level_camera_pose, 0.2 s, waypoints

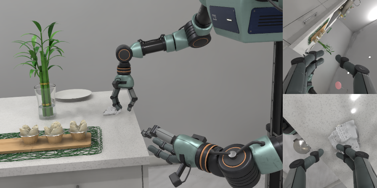R -93 476 1621, -5 100 1, -90 -4 43, 32, tips 0 -25 145, 12 24 147, -12 24 147. L 12 339 867, -72 0 70, -42 -80 -43, 28, tips 0 23 146, 12 -23 146, -12 -22 147. Camera 1415, -1 25 97, 100 4 0
R477619655495600501410496543032t500500500i500500500m500500500 L503585467428500570458420457028t500500500i500500500m500500500

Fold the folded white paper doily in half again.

R476620656503600499408503538031 Lm500499500
